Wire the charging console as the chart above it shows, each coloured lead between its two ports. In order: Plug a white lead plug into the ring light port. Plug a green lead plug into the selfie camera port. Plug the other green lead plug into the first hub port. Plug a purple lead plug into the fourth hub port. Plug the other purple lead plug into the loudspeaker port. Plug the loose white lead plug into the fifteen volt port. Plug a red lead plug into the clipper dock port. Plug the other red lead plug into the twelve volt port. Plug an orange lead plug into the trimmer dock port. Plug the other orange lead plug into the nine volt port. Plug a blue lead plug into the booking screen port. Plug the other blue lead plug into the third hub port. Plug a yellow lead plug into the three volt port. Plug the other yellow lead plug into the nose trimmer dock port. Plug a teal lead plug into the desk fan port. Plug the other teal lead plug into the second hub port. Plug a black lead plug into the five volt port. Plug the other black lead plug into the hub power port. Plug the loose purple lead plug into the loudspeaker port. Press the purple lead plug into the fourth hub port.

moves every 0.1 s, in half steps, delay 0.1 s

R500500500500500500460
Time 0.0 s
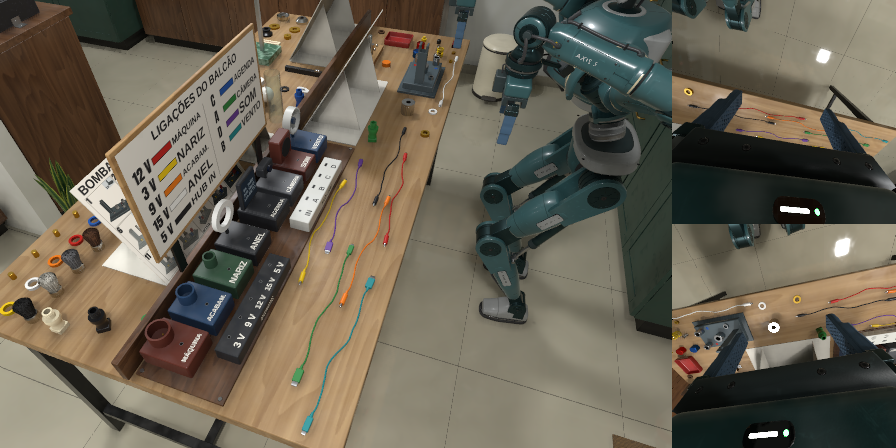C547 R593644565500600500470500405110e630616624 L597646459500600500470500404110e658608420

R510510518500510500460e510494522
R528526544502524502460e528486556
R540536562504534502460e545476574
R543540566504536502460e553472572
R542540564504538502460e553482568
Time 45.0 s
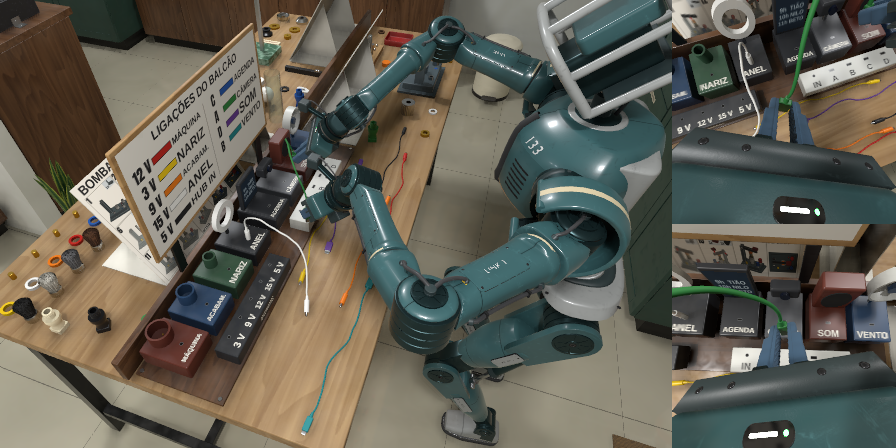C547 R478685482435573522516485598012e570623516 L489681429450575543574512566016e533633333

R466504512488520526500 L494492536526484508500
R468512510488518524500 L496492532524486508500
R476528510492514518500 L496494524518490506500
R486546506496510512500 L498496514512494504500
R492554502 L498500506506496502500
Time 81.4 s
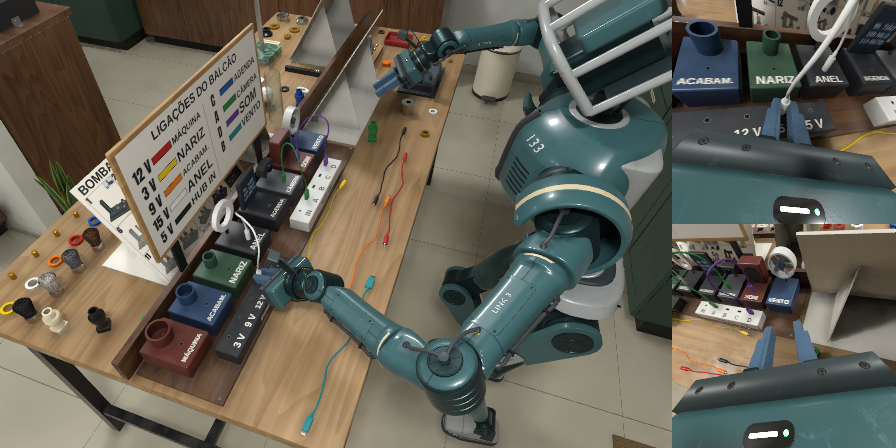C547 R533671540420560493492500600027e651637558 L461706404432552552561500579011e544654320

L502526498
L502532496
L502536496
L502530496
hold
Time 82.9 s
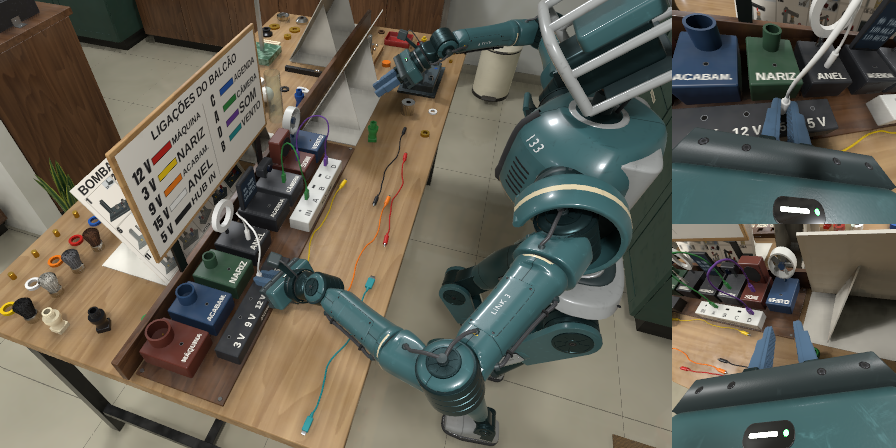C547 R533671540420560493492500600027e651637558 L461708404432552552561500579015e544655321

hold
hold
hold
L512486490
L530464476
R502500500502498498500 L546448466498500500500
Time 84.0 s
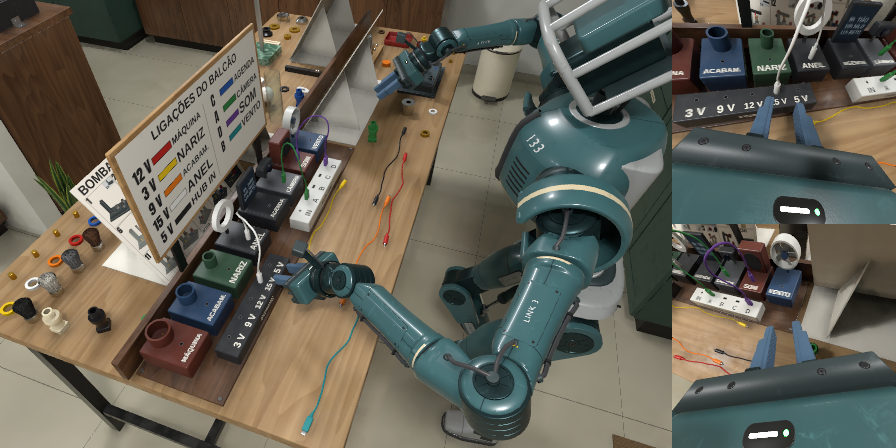C547 R535674538425566492485495599024e650636558 L477694397436559550565505576028e555646310

R516530488520480478500 L546488538470520488500
R516530488520480476500 L546488538468520488500
R518530492520480476500 L544488536468518490500
R520528490520480476500 L544488536470518490500
R520528490520480476500 L546490538470518488500
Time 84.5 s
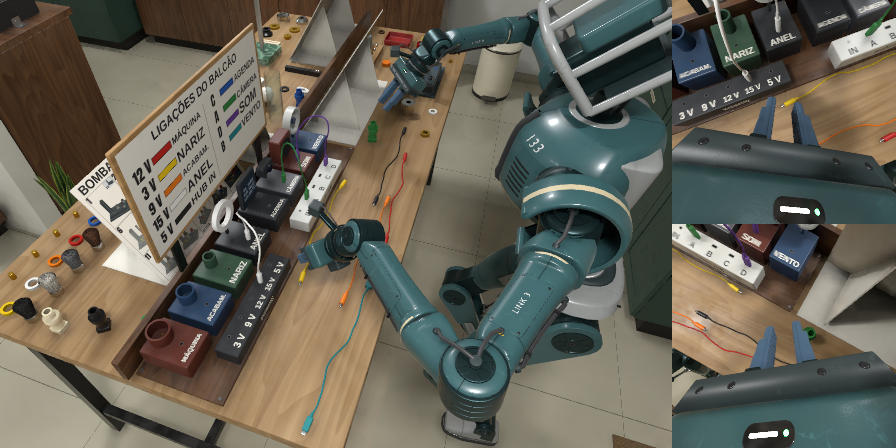C547 R540682536442582493465482592024e645635559 L490690406451577540578518560024e548644315

R520526490520480476500e470482500 L546494538470518488500
R520524490520482476500 L548500542470518488500
R520520490520482476500 L552506544468518488500
R522518490518480476500 L556510546468518490500
R524518488518480478500 L558512546470518490500
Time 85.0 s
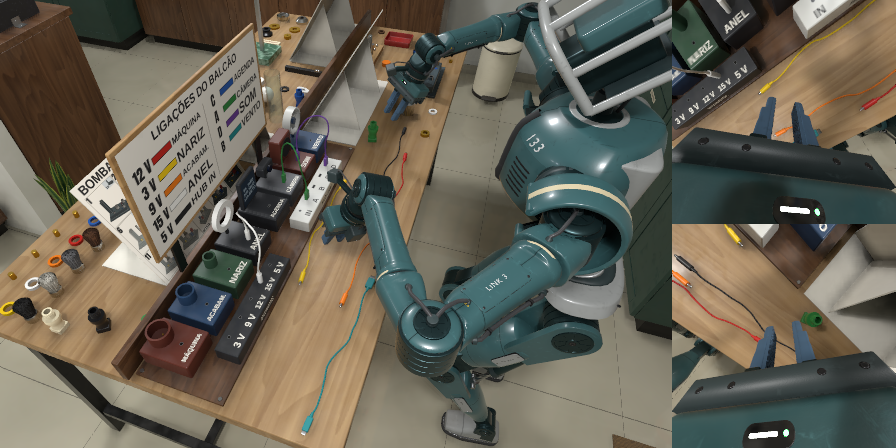C547 R545688533463593501444476579024e637631559 L503690418466591523589523540024e535642329

R524516488520480478500 L558512546470518488500
R522516488520480476500 L558512546470518488500
R522516490520480476500 L556512546470518490500
R522516490520480476500 L556512546470518490500e473488600
R522516490520480476500 L556510548470518488500e479488604
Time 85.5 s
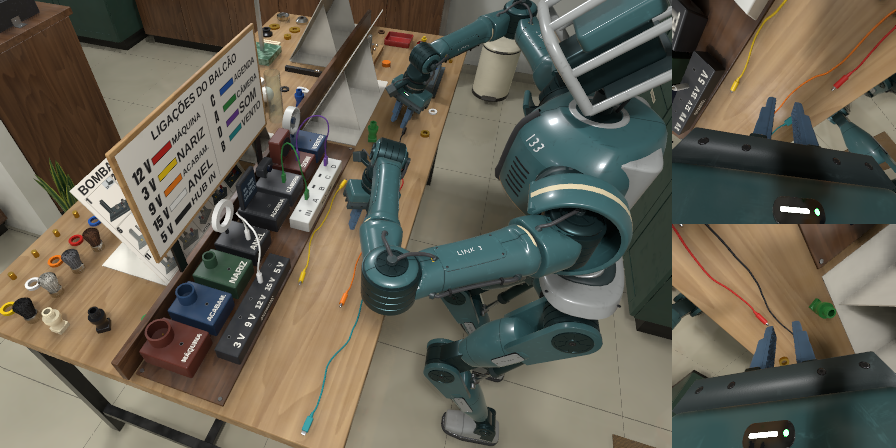C547 R551693530482597514425477562024e628628558 L519693430477597501596522517024e524640352

R522516490520480476500 L556510548470520488500
R520518490520480478500 L552514542470520490500
R518524492518480478500 L546520534470518490500
R514530494518480476500 L534528524470518488500
R510536498520480476500 L524536514470518488500
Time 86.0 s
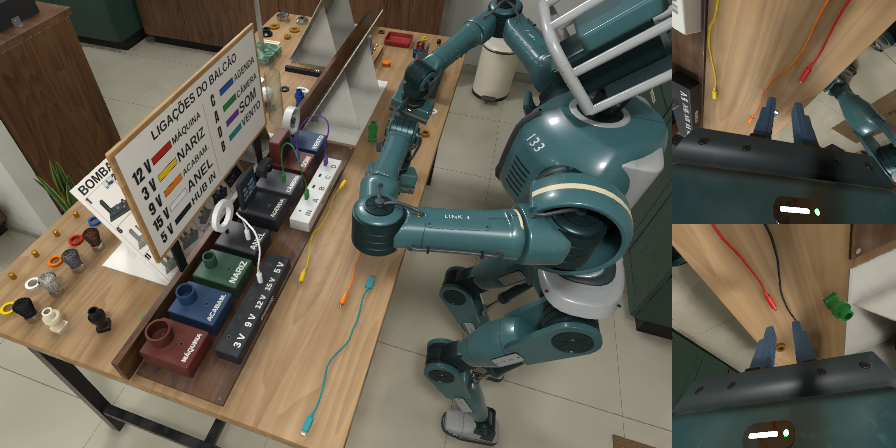C547 R557698528499596530411486543024e617626555 L533697441485596476599514494024e521639380

R508540500520480478500e444500478 L516540508470518490500e515466570
R506542502518482478500 L512540504472518490500e517458566
R506534502516486482500 L508532504478514492500e516482554
R504524500510490488500 L506524502486510494500e512500538
R502512500506494494500 L502512500492506498500e506502518
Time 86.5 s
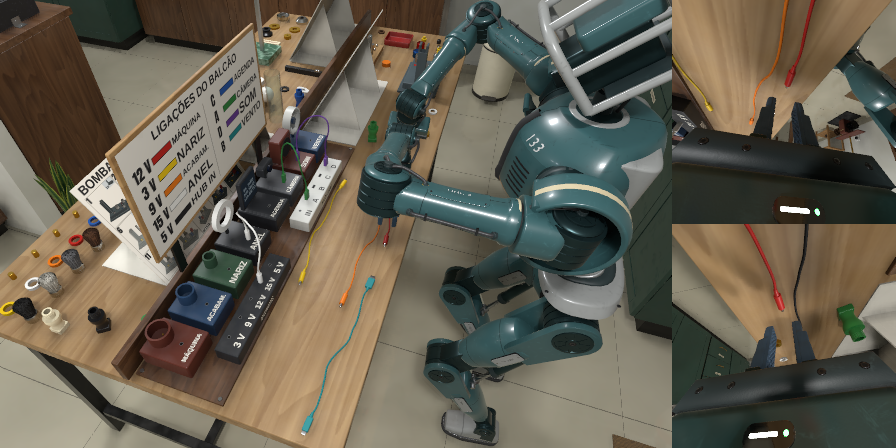C547 R559708528511588546404498527024e602627550 L536707443489588454597501477024e525635398

R502506502 L502506500496502500500e504502512
R500504500502498498500
L500502500500500500500
hold
hold
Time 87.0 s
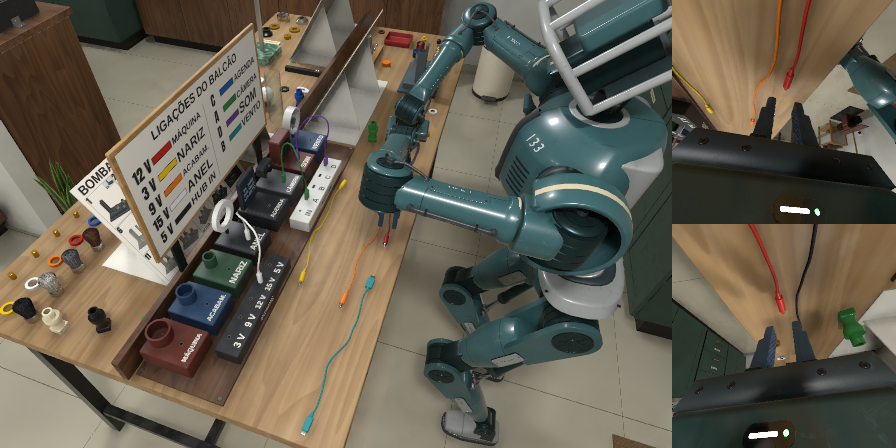C547 R559710528512587548403500524024e600627548 L537709443488587452597500476024e526636401

hold
hold
R500520500506500500500 L500520498492502502500
R500538500514502498500 L500538496484502504500
R498544502516502496500 L502544498482502504500
R498538502514500498500 L502538500486500504500
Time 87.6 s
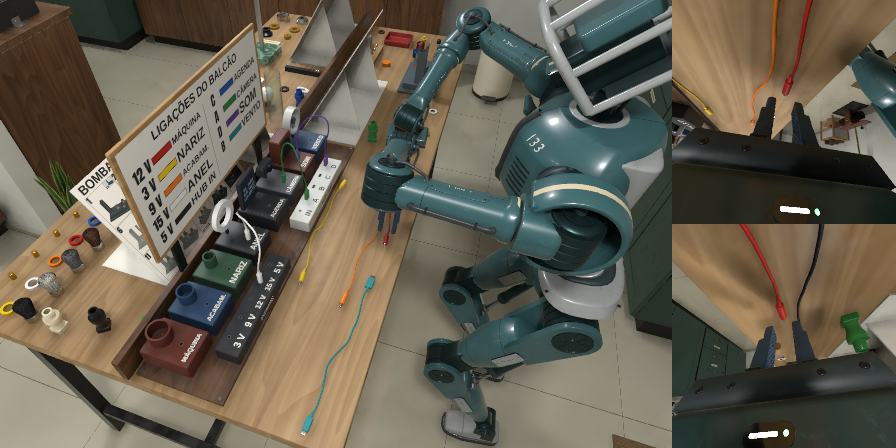C547 R559715528513583554403499525024e596630547 L537714442486583446597500475024e527638404

R500530500508500498500 L502532500492500502500
R502524498 L500524500
R500516500 L500518500
R500510500 L500510500
hold
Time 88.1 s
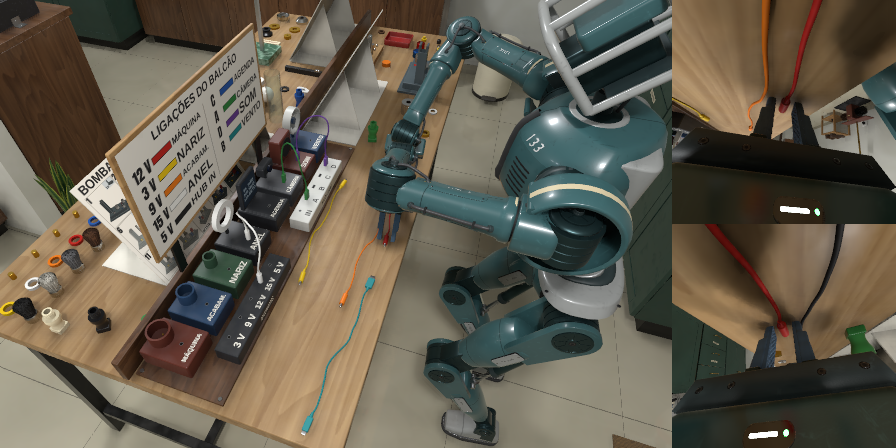C547 R559721528515580558403499525024e591635544 L537721442485579441597499475024e530644409

L500504500
R500506500500500500476 L500504500500500500476
hold
hold
hold
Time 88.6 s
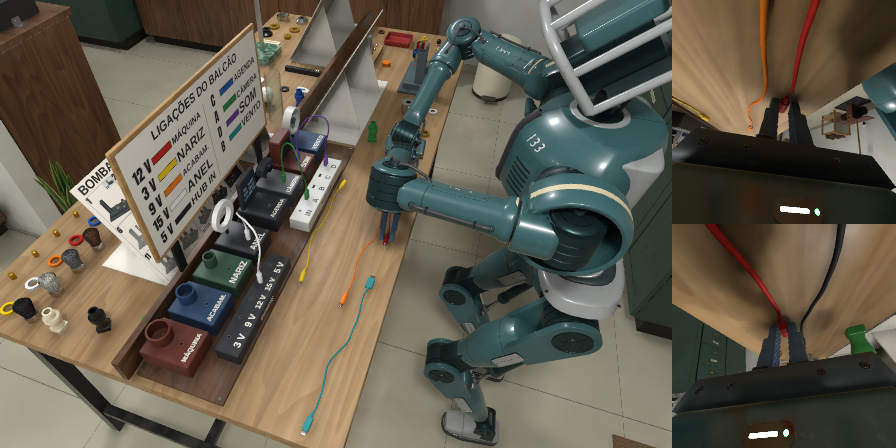C547 R559721528515580558403499525011e590635543 L537721442485579441597500475012e530644409

hold
hold
R500500502 L498500500
R500472502 L498472500
R500438502 L498438500
R500416500e514476504 L500414500e500420496
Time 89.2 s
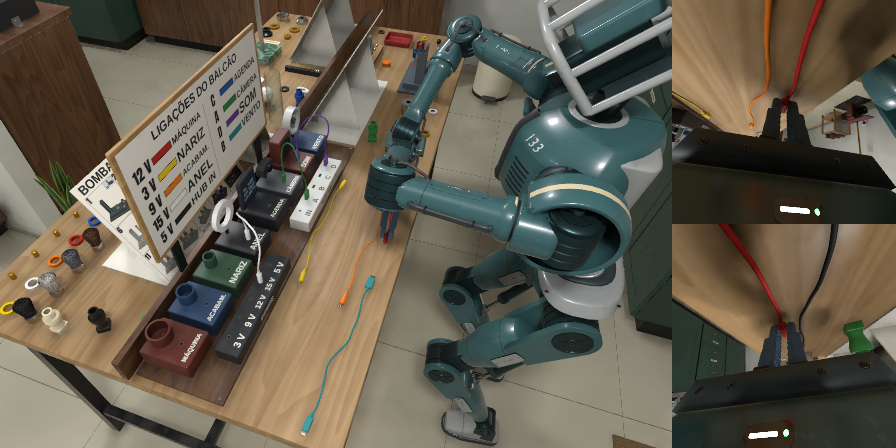C547 R559717528515580558403499525010e591633544 L537717443485580441597500474010e530643408

R502412498e524450508 L502410498e510398506
R502410502 L500408500e512408498
R502410502 L500410498e516418494
R500430500 L500428498e514436494
R500454500 L500454500e508464494
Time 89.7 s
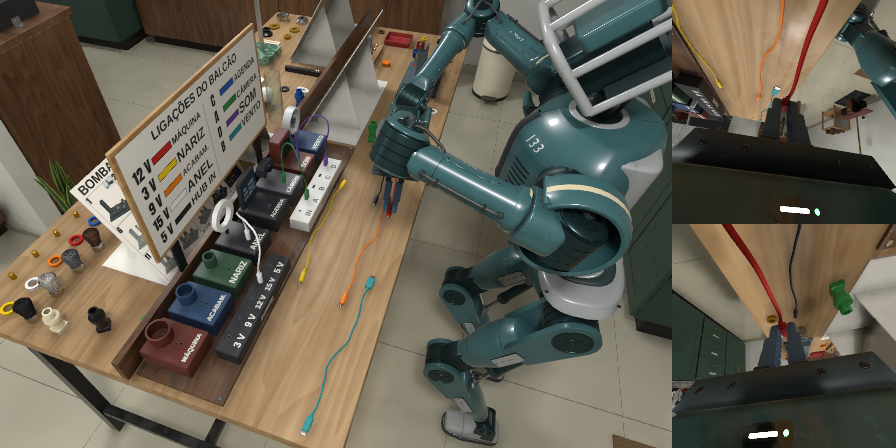C547 R559693528514580558403499525010e598621546 L537693442485580442597500474010e531620407

R500478502 L498480500
L498494500
hold
hold
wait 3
B500503500
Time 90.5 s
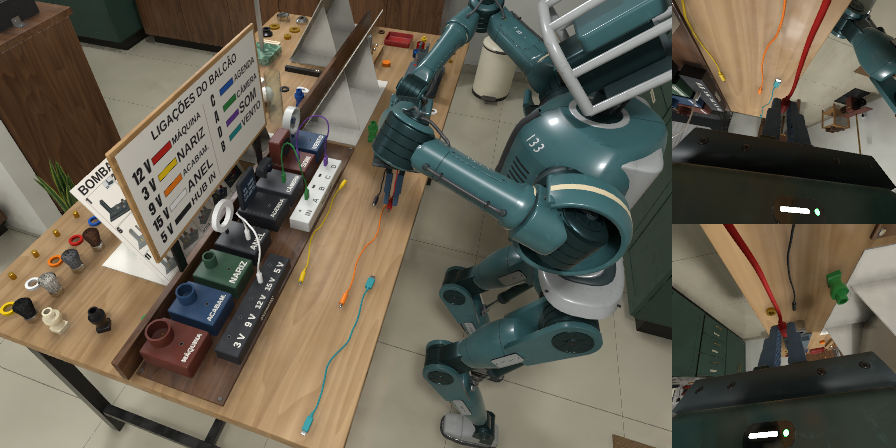C547 R559689528515580558403499525010e600618546 L537688442485580441597500475010e532615406

B500508500
B500514500
B500518500
B500522500
B500525500
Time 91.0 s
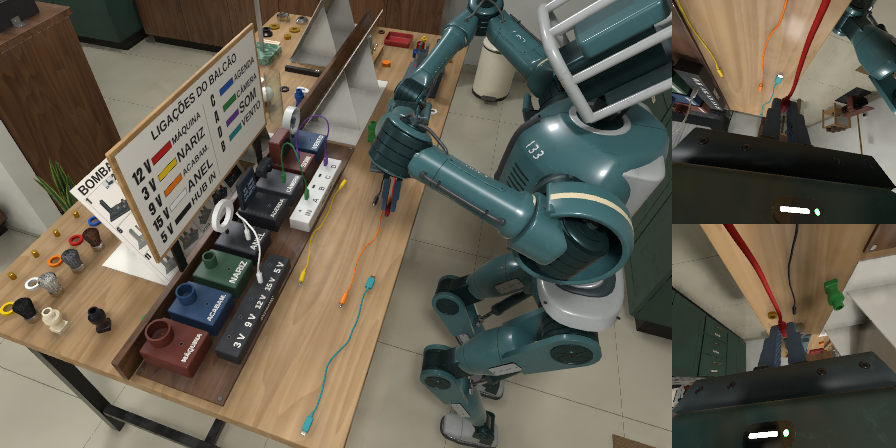C547 R557689522515580558403499525010e598618541 L535689436485580441597500475010e531615401

B500528500
B500531500
B500534500
B500536500
B500537500
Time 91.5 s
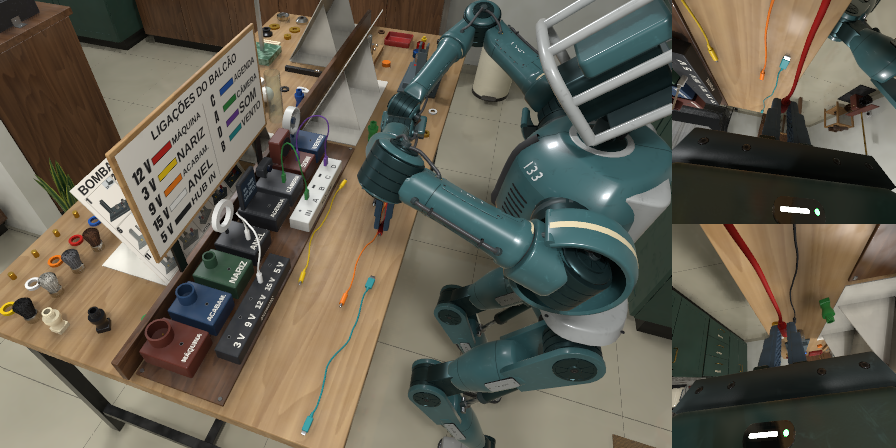C547 R552689507515580558403499525010e593618527 L529689421485580441597500475010e525615386

B500537500
B500537500
B500537500
B500537500
B500535500
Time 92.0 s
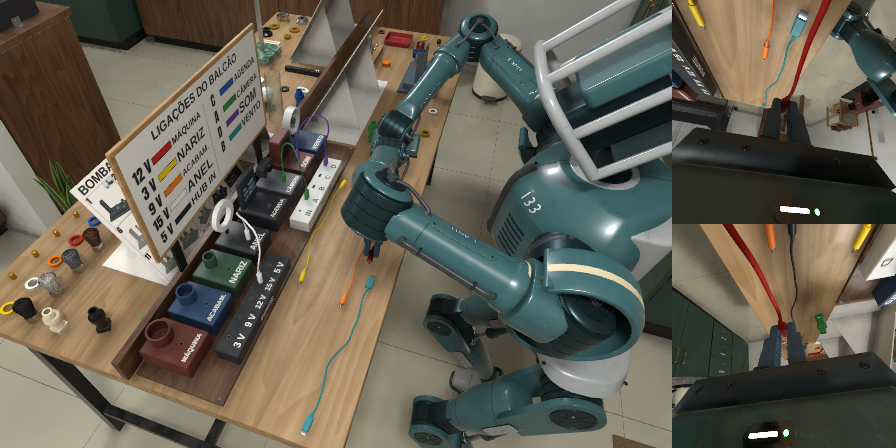C547 R545689487515580558403499525010e586618507 L522689401485580441597500475010e519615367

B500533500
R500500500 B500531500
B500528500
B500524501
B500521501
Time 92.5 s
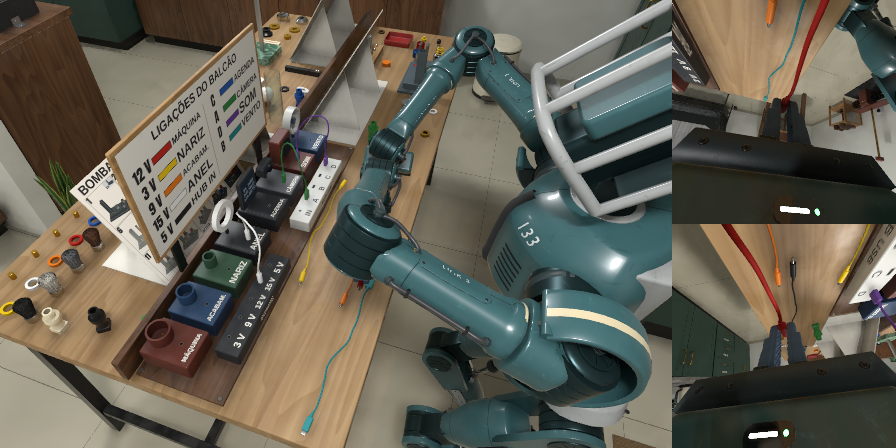C547 R539689471515580558403499525010e580618491 L517689385485580441597500475010e513615351

B500517500
B500513499
B500508500
hold
hold
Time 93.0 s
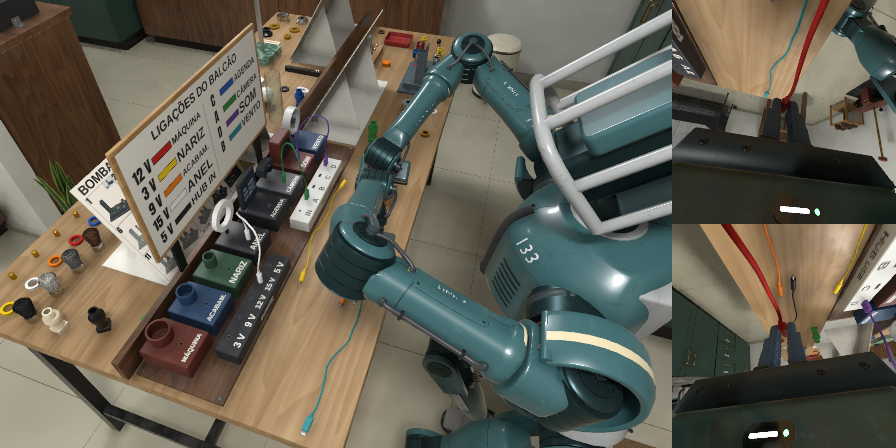C547 R536689464515580558403499525010e577618483 L514689378485580441597500475010e510615343

hold
hold
hold
R484498480494510512500 L478498494512492504500
R470496462486518522500 L456496488524486508500
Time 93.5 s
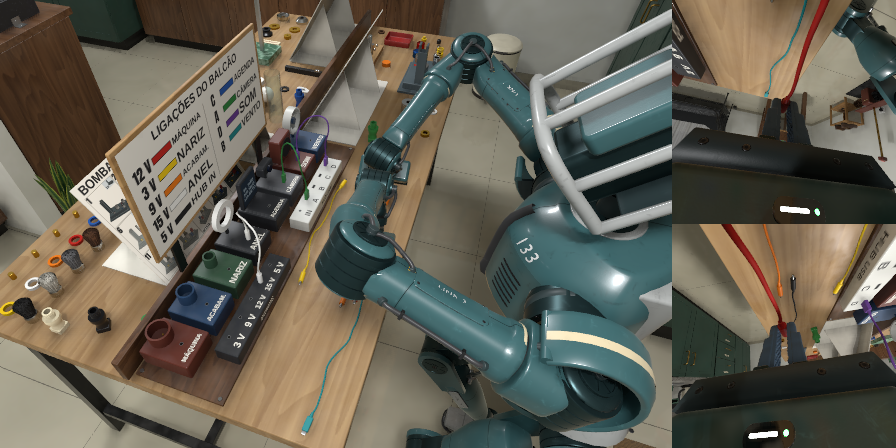C547 R536689464514581557403498526010e577618483 L514689379485580442597500475010e510615343

R462494452482520526500 L444496484530482510500
R460494452482522526500 L444496486530482512500
R460496454484522526500 L444496486528482512500
R460496454484522526500 L444496486528482510500
R460494452484520528500 L446496486528484510500
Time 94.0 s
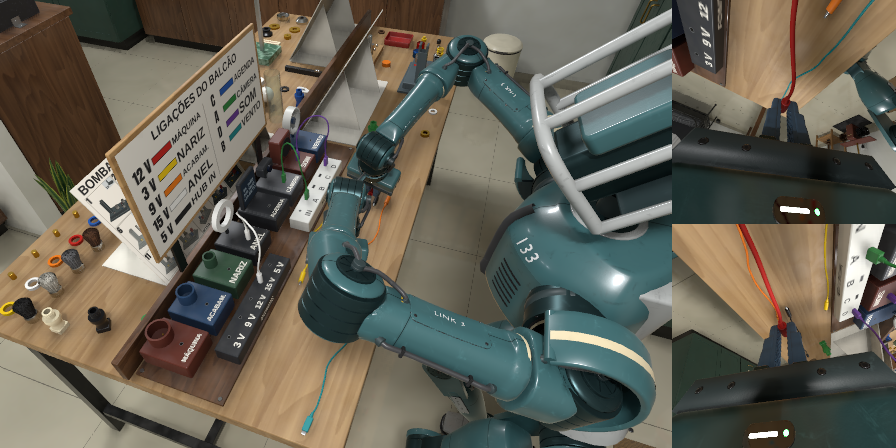C547 R526688452504590543413481547010e574619481 L499687374484591462599514494010e505612326

R460494452482520528500 L446496488528484512500
R460496452482522526500e486500490 L446496490528482512500
R458496452484522526500e484498488 L444496490528482510500
R458496450484522528500e484500488 L444494488530484510500
R460496450484520526500 L444494488530484512500
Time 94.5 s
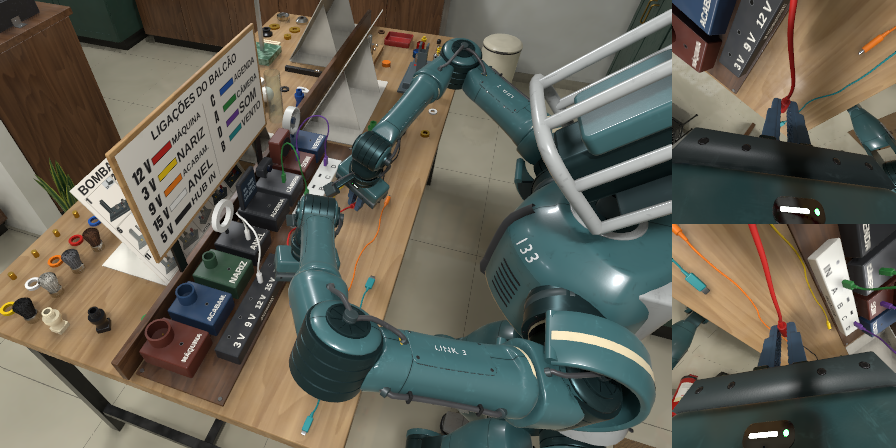C547 R514687438487595529431470566010e570619478 L484686371479597485596523515010e503612309

R458494452484520526500 L446494492528482512500
R456494452482522528500 L446496492528482510500
R456494450482522528500 L444496492528482510500
R456494450484520526500 L444496490528482512500e506508456
R456494450484520526500 L442498490528484512500
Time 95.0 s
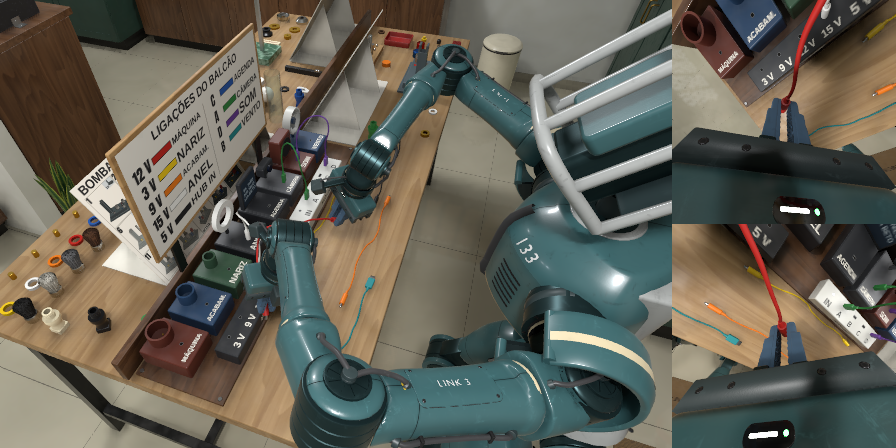C547 R503685425468593518455468583010e565620475 L469685369470595507589525537010e504616295

R456494452484522528500 L444498490530484510500
R454492452482522528500 L444500490530482510500
R454492450482520526500 L442498492528482512500
R456494450484520526500 L442500492528482512500
R454494450484522528500e470506466 L442500492528482512500
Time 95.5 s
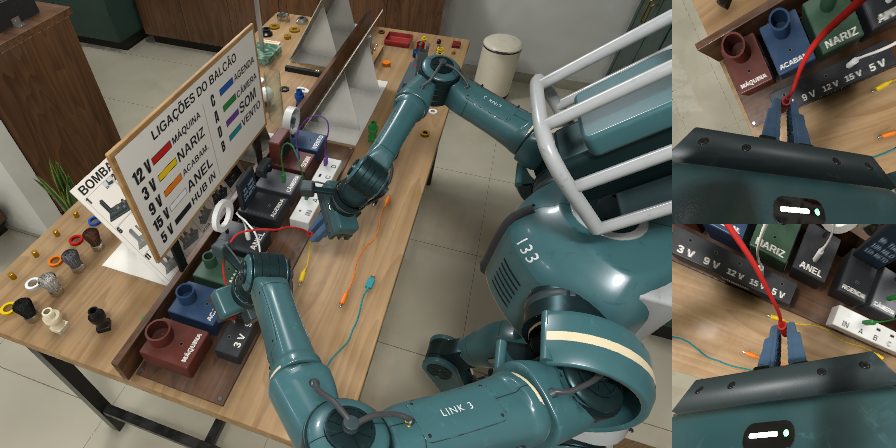C547 R490683411449585513480474594010e558623469 L453685366458587526579521557010e505621285

R454492450484522528500 L442498492530482510500
R454490452484522528500 L442496492530484510500
R456490452482520526500 L440498492528484512500
R456490452482520526500 L440498492528482512500e500520492
R456492454484522526500 L442500492528482510500e500520494
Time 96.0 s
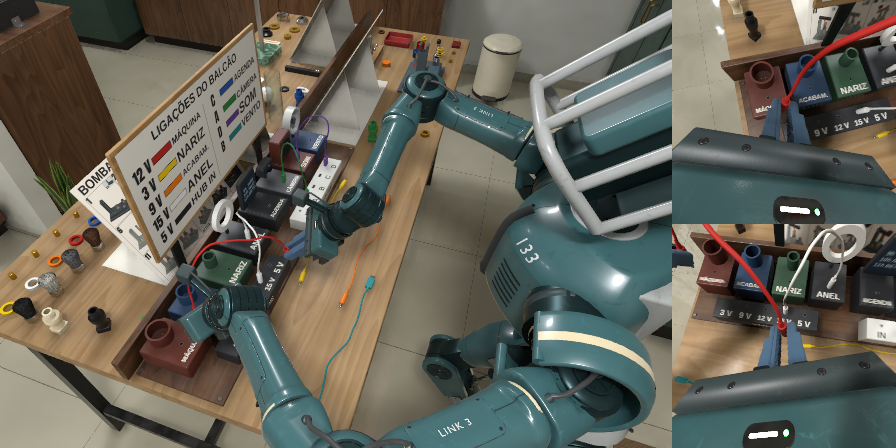C547 R478681398432572512505487599010e549627459 L437684364445573540567511574010e506627280

R458492456486520524500 L446508492526484510500e498524498
R466494464488514520500 L458526494520488508500e494534504
R478496478492510514500 L472544496514492506500
R488498490 L486556498
L496558500502498502500
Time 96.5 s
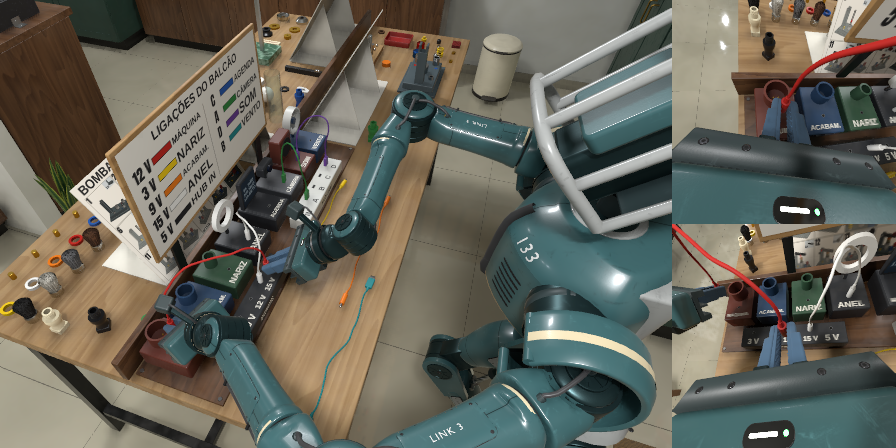C547 R469679389422561516520500598010e543631448 L426691363435561545557500582010e505635280

L500542500
L502522500
L500510500
L500506500
hold
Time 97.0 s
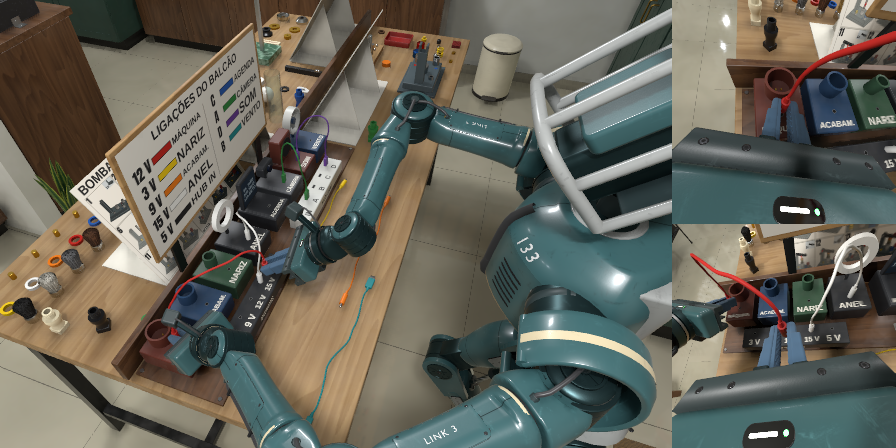C547 R469679388422561516520500598010e543632447 L426700363435561545557500582010e504642281

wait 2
L500508500
L502514502
L502514502
L500512502
L500512500
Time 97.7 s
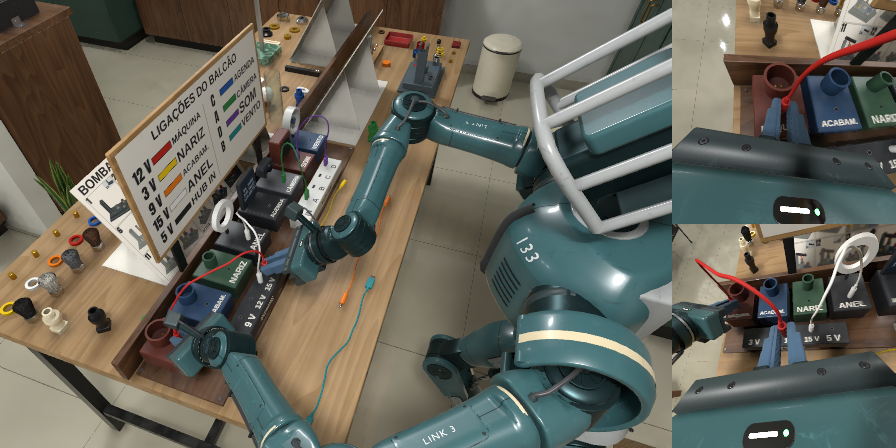C547 R469679389422561516520500598010e543632447 L426702363435561545557500582010e504643281

L500512500
L502516500
L502524498e500506502
L504530498
L504534498
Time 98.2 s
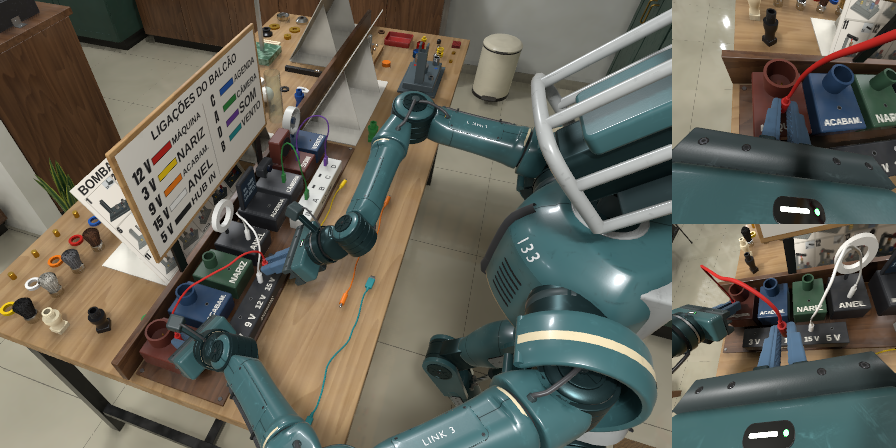C547 R469679388422561516520500598010e543632447 L426704363434559546557500582010e504645282

L504530498
hold
L502518498
L502510500
L502502500
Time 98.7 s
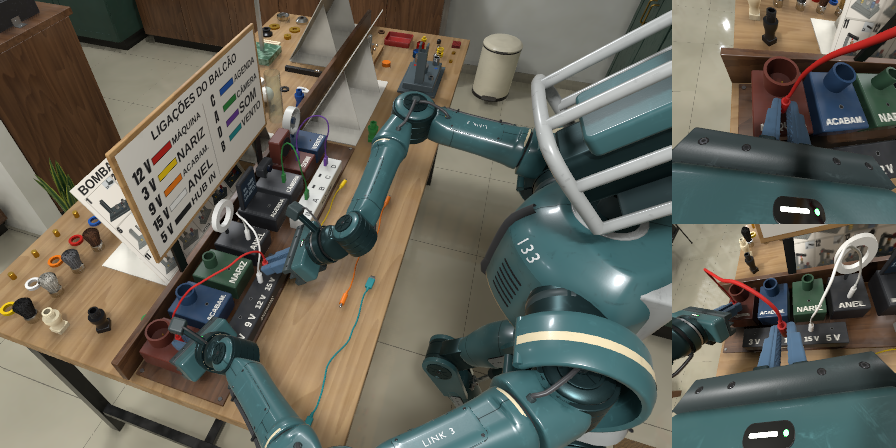C547 R469679389422561516520500598010e543632447 L426705363433559546557500582010e504646282

L500496500
hold
hold
hold
L500496500500500500516
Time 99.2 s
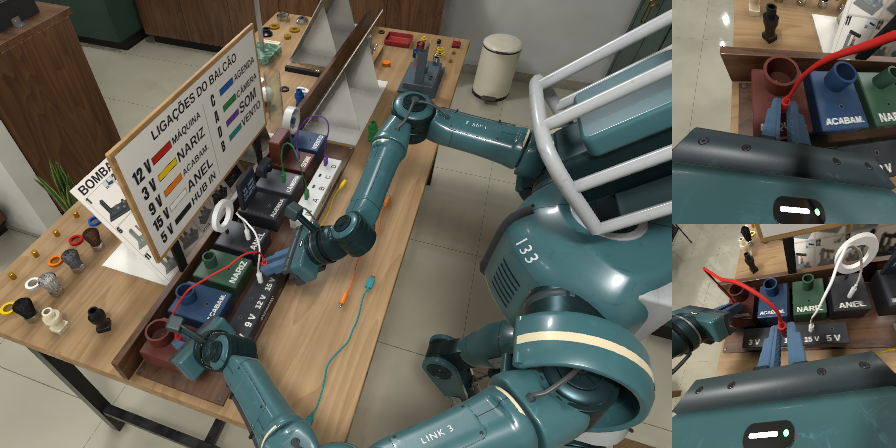C547 R469679389422561516520500598010e543632447 L426705363435561545557500582010e504645282

hold
hold
hold
L504498498
R496506502 L520476488
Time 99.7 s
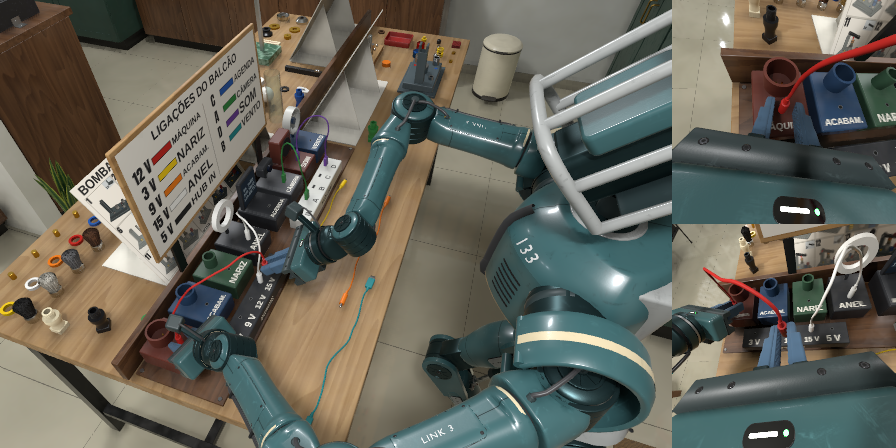C547 R469679389422561516520500598010e543632447 L426704363435561545557500582026e504644282

R492516502 L536450476
R480536504500500502500 L540436470e522462448
R466554506 L540430472e524458454
R458566508 L540432474500502500500
R460570508 L544438474500504500500
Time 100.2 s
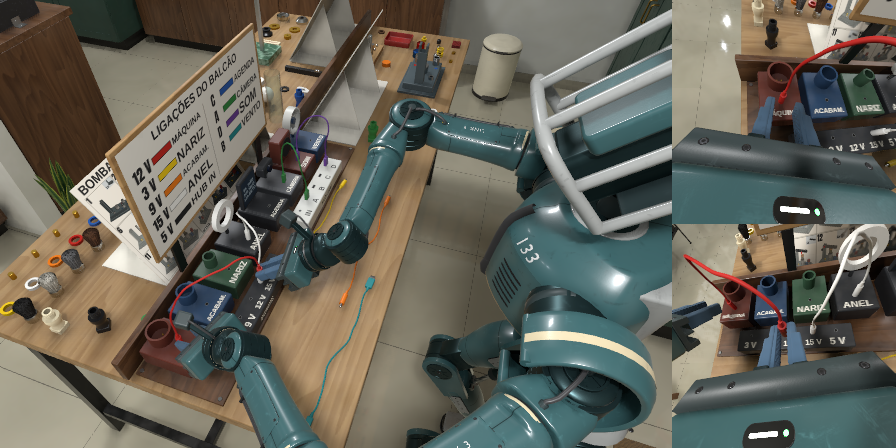C547 R464686390422560516520500598010e542636446 L434691357434561545557500582026e509637271

R470560508500500502500 L546452478500506498500
R480546508 L544466480500508498500
R488530504 L534480486500506500500
R492518502 L520490492500504500500
R496510502 L510496496
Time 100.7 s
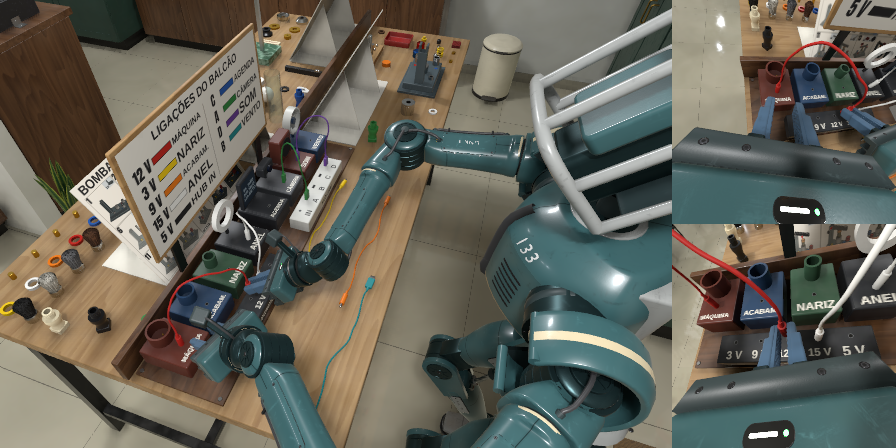C547 R457701391421560516520500598010e541646442 L446680351437561548561500580026e517633261

L506498498
R500502500 L502498500
hold
hold
hold
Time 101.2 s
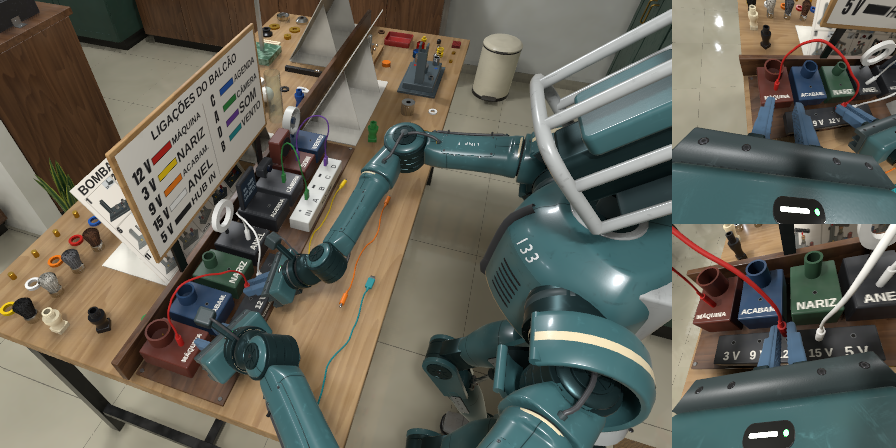C547 R456702392421560516520500598010e541647442 L447679351437561549561500579026e518633259

R502508498
R502518498
R502520498e500504496
R500516498
R500510500
